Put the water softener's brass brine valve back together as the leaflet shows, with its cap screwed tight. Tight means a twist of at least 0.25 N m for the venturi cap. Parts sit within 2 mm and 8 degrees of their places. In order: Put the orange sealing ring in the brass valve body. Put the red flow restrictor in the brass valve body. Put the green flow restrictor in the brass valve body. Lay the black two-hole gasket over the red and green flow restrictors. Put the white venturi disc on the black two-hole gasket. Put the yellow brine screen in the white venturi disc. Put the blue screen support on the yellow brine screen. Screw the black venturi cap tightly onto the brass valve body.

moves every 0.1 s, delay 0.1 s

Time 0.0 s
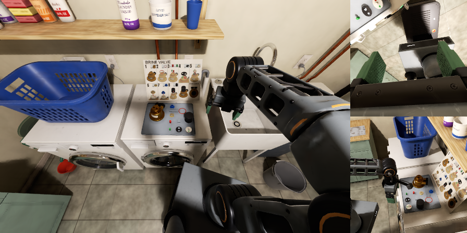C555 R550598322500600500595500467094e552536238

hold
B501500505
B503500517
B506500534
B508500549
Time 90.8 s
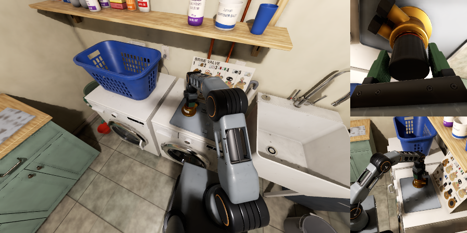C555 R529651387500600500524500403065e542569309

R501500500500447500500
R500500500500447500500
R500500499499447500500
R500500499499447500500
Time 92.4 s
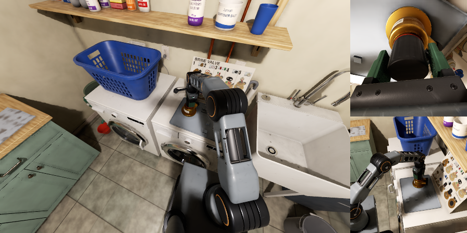C555 R530651386500600500476500597065e542569309

R500500500500451500500
R500500500500469500500
hold
hold
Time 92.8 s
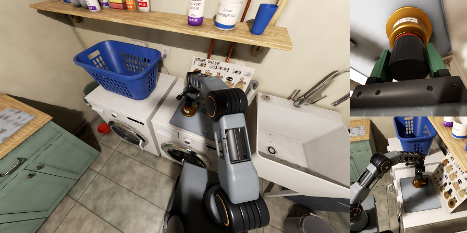C555 R530651386500600500427500568057e542569309

hold
hold
R500500500500500500490
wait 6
R500501500501521500500
R500501500501543500500
R500501500501551500500
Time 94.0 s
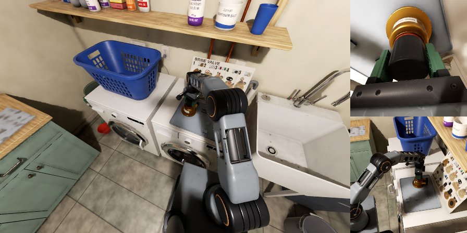C555 R530651386500600500435500576057e542569309

R500501501501551500500
R500501501501551500500
R500501501501551500500
R500501500500551500500
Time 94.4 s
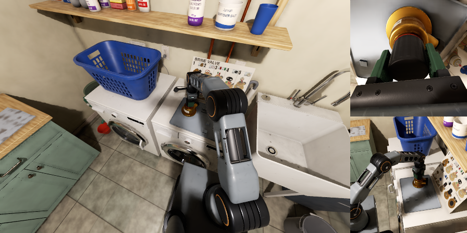C555 R530652386500600500506500600057e542569309

R500501500500551500500
R500501500500552500500
R500501500500552499500
R500501500500551499500
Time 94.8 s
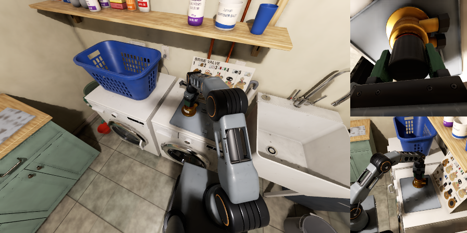C555 R529652386500600500573500568057e542569309

R500501500500551499500
R500500500500551499500
R500500500500551499500
R500500500500551500500
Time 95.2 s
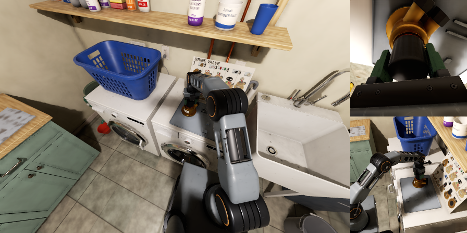C555 R529652386500600500600500498057e542569309

R500500500500551500500
R500500500500552500500
R500500500499550500500
R500500500499543500500
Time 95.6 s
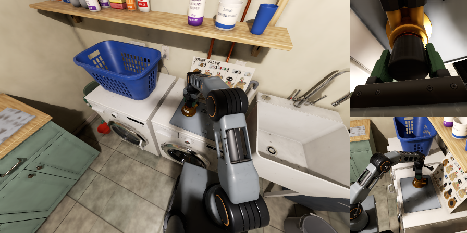C555 R529652386500600500571500430057e542569309

R500500500499536500500
R500500500499526500500
R501500500499518500500
R500500500499514500500
